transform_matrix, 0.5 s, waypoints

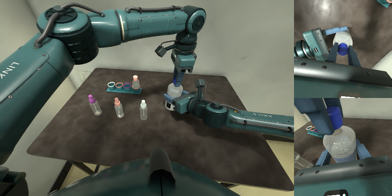R 507 -77 79, 79 51 -34, 54 -84 0, 63. L 500 -80 159, 0 0 -100, 99 16 0, 28. Base. Head 5 45. Camera 110 7 441, 70 6 -71, 9 -100 0
right matrix: 0.281 0.540 0.793 0.507 0.182 -0.842 0.508 -0.077 0.942 0.002 -0.335 0.079; gripper: 0.063
left matrix: -0.162 0.987 0.003 0.500 0.987 0.162 0.004 -0.080 0.003 0.004 -1.000 0.159; gripper: 0.028
base: 0.000 0.000 0.000
head: 0.088 0.786

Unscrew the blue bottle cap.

right matrix: 0.288 0.538 0.792 0.508 0.183 -0.843 0.506 -0.077 0.940 0.000 -0.341 0.078; gripper: 0.053
left matrix: -0.162 0.987 0.003 0.499 0.987 0.161 0.003 -0.081 0.002 0.003 -1.000 0.161; gripper: 0.039
